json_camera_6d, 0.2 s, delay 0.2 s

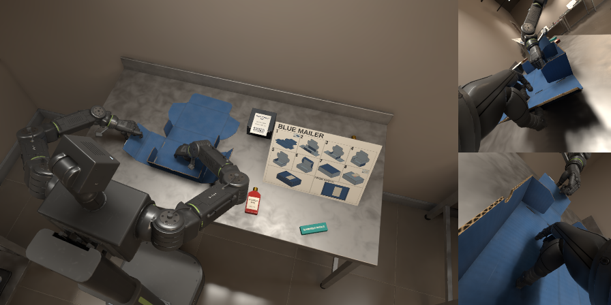R -208 37 1633, -1 48 88, -88 -42 22, 58, tips 11 -11 103, 14 83 105, 5 36 62, -8 34 55, -18 33 50. L -425 -62 1633, 35 57 74, -93 10 36, 24, tips 14 -14 89, 13 -65 92, 6 -37 62, -8 -34 55, -18 -33 50. Base. Camera 1444, 0 -50 -87
{"right": {"position": [-0.208, 0.037, 1.633], "rotation": [-0.475, 0.768, -0.431, -0.880, -0.422, 0.217], "gripper": 0.058, "thumb": [0.011, -0.011, 0.103], "index": [0.014, 0.083, 0.105], "middle": [0.005, 0.036, 0.062], "ring": [-0.008, 0.034, 0.055], "little": [-0.018, 0.033, 0.050]}, "left": {"position": [-0.425, -0.062, 1.633], "rotation": [-0.131, 0.816, -0.563, -0.926, 0.102, 0.362], "gripper": 0.024, "thumb": [0.014, -0.014, 0.089], "index": [0.013, -0.065, 0.092], "middle": [0.006, -0.037, 0.062], "ring": [-0.008, -0.034, 0.055], "little": [-0.018, -0.033, 0.050]}, "base": [0.000, 0.000, 0.000]}

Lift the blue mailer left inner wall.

{"right": {"position": [-0.208, 0.047, 1.644], "rotation": [-0.463, 0.769, -0.441, -0.886, -0.400, 0.233], "gripper": 0.043, "thumb": [0.014, -0.001, 0.106], "index": [0.017, 0.075, 0.107], "middle": [0.005, 0.036, 0.062], "ring": [-0.008, 0.034, 0.055], "little": [-0.018, 0.033, 0.049]}, "left": {"position": [-0.448, -0.060, 1.656], "rotation": [-0.139, 0.800, -0.584, -0.897, 0.149, 0.417], "gripper": 0.026, "thumb": [0.015, -0.012, 0.090], "index": [0.013, -0.066, 0.092], "middle": [0.006, -0.036, 0.062], "ring": [-0.008, -0.034, 0.055], "little": [-0.018, -0.033, 0.049]}, "base": [0.000, 0.000, 0.001]}
